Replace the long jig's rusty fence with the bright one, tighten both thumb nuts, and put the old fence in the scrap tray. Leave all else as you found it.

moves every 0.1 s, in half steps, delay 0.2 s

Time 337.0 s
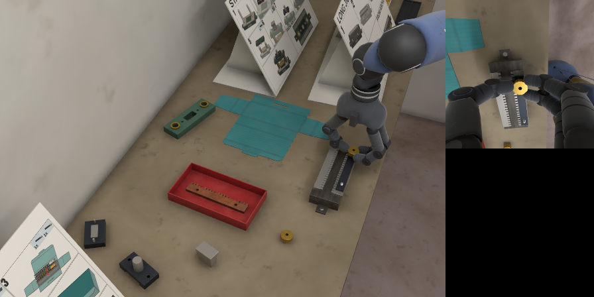C544 R577737489500600499580500440015t500479658i515516659m485517660e684644514

R499496497500580500500e509488487
R499496497500578500500
R501498498500576500500e502510508
R499498497500574500500
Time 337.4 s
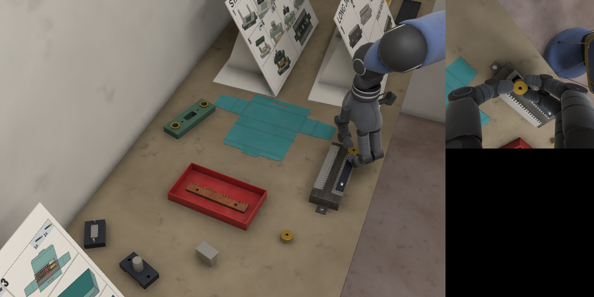C544 R577737489500600499529500404015t500479659i515516660m485517660e685642512

R499496497501572498500
R499496497500568500500e501506506
R500498496500564500500
R502496497500560500500
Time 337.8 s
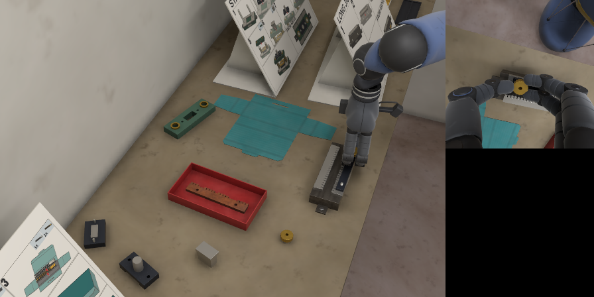C544 R577737489500600500473500404015t500479658i515516660m485517660e684643513

R500496496500556500500e502506504
R500498496500552500500
R500498496500546500500
R500498496500540500500
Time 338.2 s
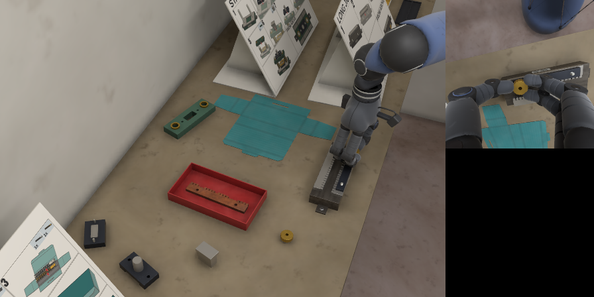C544 R577737488499600500433500425015t500479659i515516659m485517660e685644514

R502498497500534500500e502504501
R502498497501522498500
hold
R502498497500502500500
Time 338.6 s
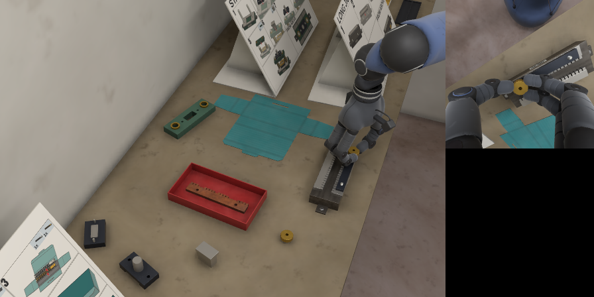C544 R577737488500600500415500448015t500479658i515516659m485517660e685645514

Ri500493497m500490495
R501498498
hold
hold
hold
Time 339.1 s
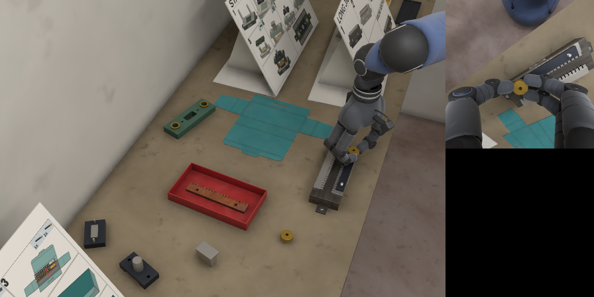C544 R577737488500600500414500450015t500479658i515516660m485517660e684645514

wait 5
Rt500506497i500495498m500494497
Rt500501500i500499500m500499500
Rt500499500i500501500m500501500
Rt500497500i500502500m500502500
R499498497t500496500i500503500m500503500
Rt500495500i500507500m500506500
Rt500497500i500507500m500506500
Rt500499500m500504500
Rt500501500i500502500
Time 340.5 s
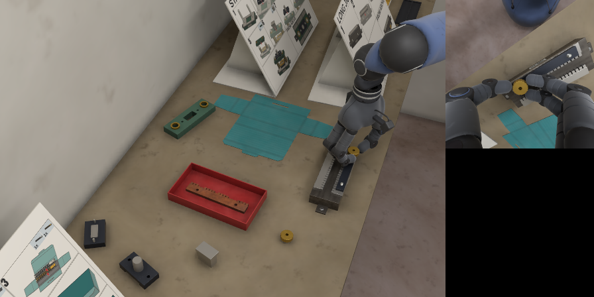C544 R577737488500600500414500449026t500474659i515522660m485522661e684645514

Rm500500499
R501498498500494500500
R499498497500478500500
R499498497500462500500
R499498497500450500500e504498498
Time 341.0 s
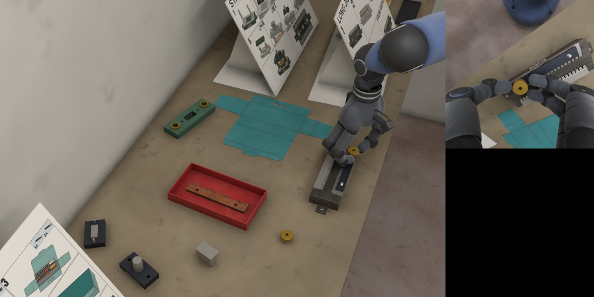C544 R577737488500600500415500448028t500474659i515525660m485525660e684645514

R499498497500442500500
R499496497502434501500
R499496497502428501500e505498496
R499496497500422500500
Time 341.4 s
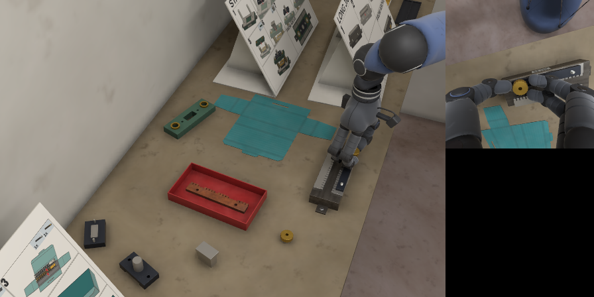C544 R577737488500600500439500421028t500474659i515525660m485525660e684644514

R499496497500418500500e503496495
R499498497500414500500
R501496498500410500500e503494495
R501498498500408500500
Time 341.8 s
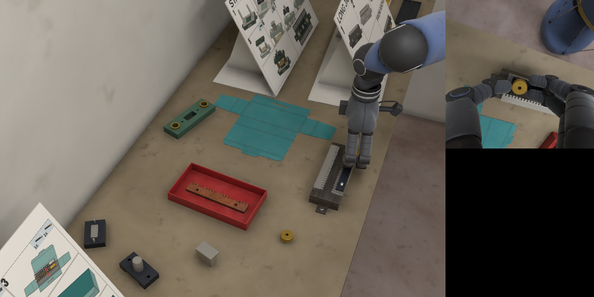C544 R577737488500600499494499400028t500474659i515525660m485525660e685643512

R499498497502406501500e504496493
R499500497502408501500
R499496497500410500500e504496493
R501496498500408500500
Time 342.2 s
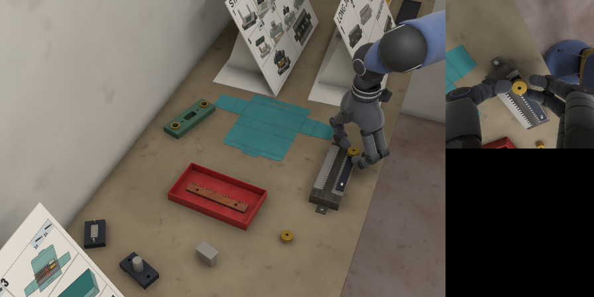C544 R577737489500600499561500421028t500474659i515525660m485525660e685641511

R501496498502408501500e505496496
R500498500500408500500
R499498497500408500500e503494495
R499500497500408500500
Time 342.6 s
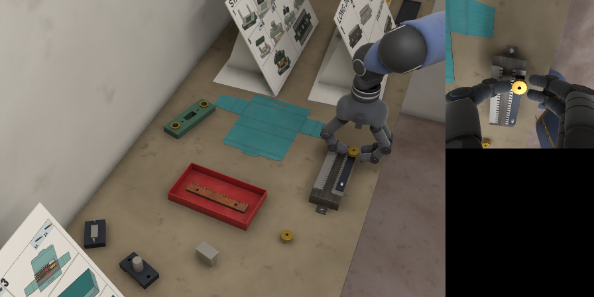C544 R577737489500600500598500479028t500474659i515525660m485525660e685640509

R499498497502408501500e505494492
R498498499502412501500
R499496497500416500500e504496493
R499498497500420500500e502504504
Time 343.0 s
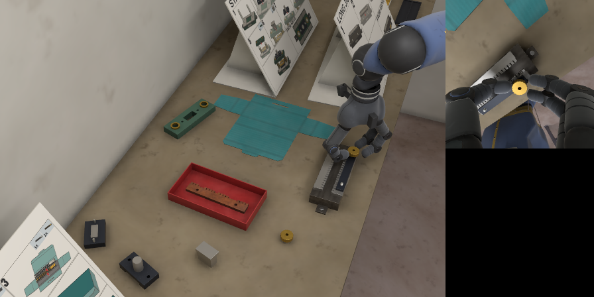C544 R577737489500600500587500549028t500474659i515525660m485525660e685638507

R499498497500426500500e499522523
R501498498500432500500
R501498498500438500500
R500496496500448500500
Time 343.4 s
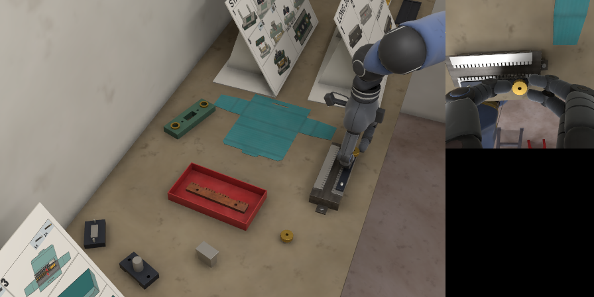C544 R576737489500600500543500590028t500474659i515525660m485525660e685638508

R500496496500456500500
R499498497500472500500
R499498497500490500500
hold
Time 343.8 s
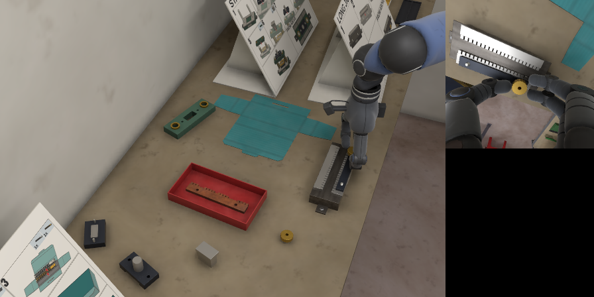C544 R576737489500600500503500600028t500474659i515525660m485525660e685639509

hold
Rt500505500i500495500m500495500
hold
Ri500495500
Rt500498499i500495500m500495500
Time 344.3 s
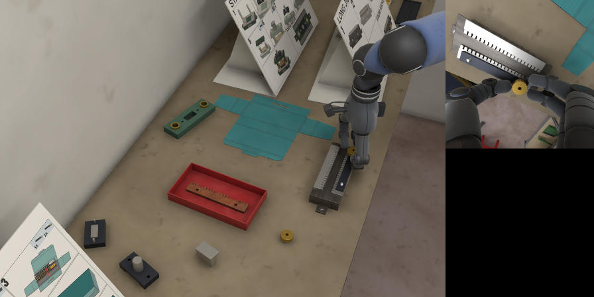C544 R576737489500600500498500600027t500475659i515524660m485524660e685639509

Rt500498499i500495500m500495500
Ri500495500
Ri500495500m500501500
Rt500502500i500499500m500499500
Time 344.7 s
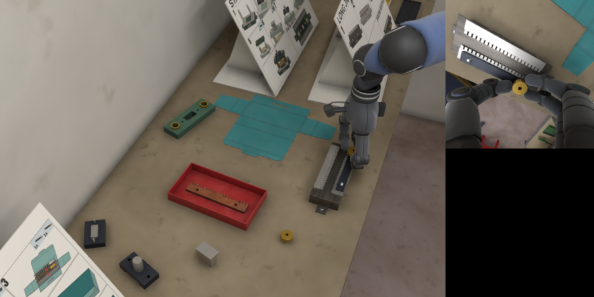C544 R576737489500600500498500600020t500475659i515518660m485518660e685639509

Rt500507498i500497498m500496498
Rt500509496i500495496m500493497
hold
Rt500508497i500493497m500493498
R501496498t500508497
Rm500493497
Rt500509496
R501498498500504500500
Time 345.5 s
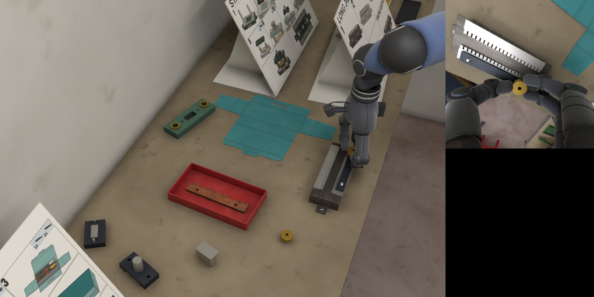C544 R576737489500600500498500600016t500477659i515515660m485516660e685639509

R501496498500516500500
R501496498500528500500t500510495i500492496m500492496e503502502
R501498498500538500500t500511495m500491496
R501496498500544500500t500511494
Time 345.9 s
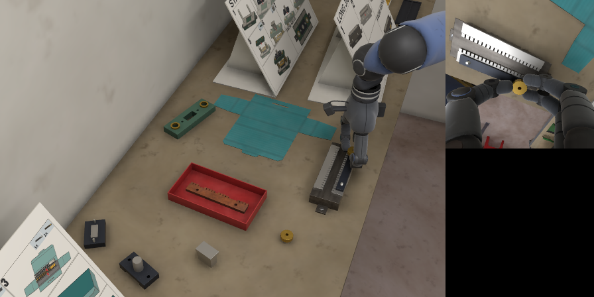C544 R576737489500600500506500600016t500477659i515515660m485516660e685639509

R501496498500550500500
R501498498500556500500i500492496e502504504
R501496498502560501500
R501496498502562501500
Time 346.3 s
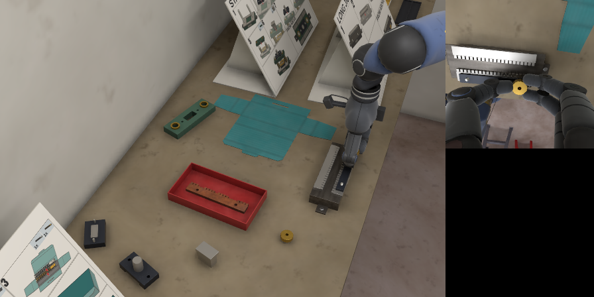C544 R576737489500600500541500591015t500477658i515515660m485516660e685640510

R501496498500566500500
R502496497500570500500e501508506
R502496497500574500500
R502496497500576500500e502510508
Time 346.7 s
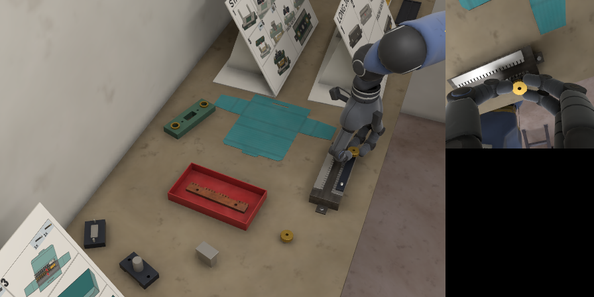C544 R577737489500600500579500561015t500478658i515515660m485516660e685641511

R501496498500578500500
R501496498500580500500e504508509
R501496498500580500500
R502496497500582500500e505510508
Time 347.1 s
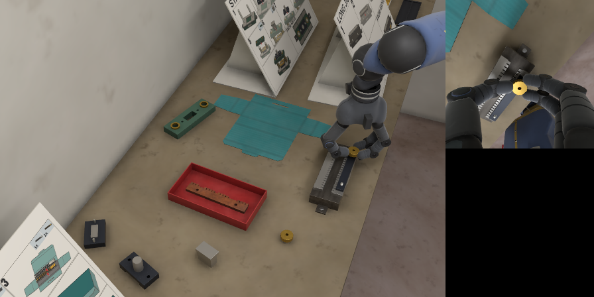C544 R577737489500600500600500506015t500478658i515515660m485516660e684642512

R502496497500582500500
R502496497500582500500e504510509
R501496498500582500500
R502496497500582500500e503508507
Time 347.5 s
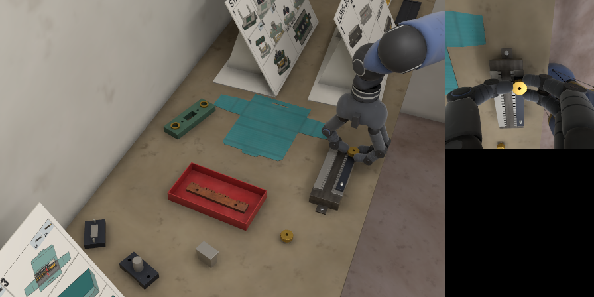C544 R577737489500600499584499446015t500477658i515514660m485516660e684644513

R502496497500582500500
R502496497502580501500e509490489
R502498497500578500500e510482480
R500496496500574500500
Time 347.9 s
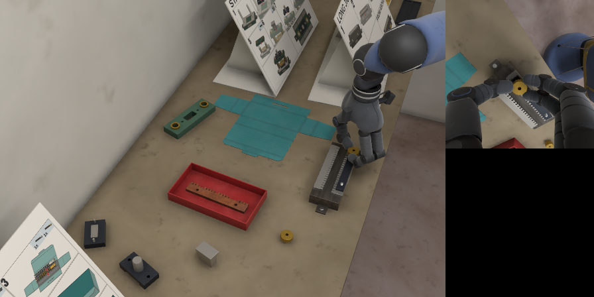C544 R577737489500600499536499407015t500478658i515514660m485516660e684645514

R501496498500572500500e504508505
R502498497500570500500
R502498497500566500500e501506506
R502498497500562500500
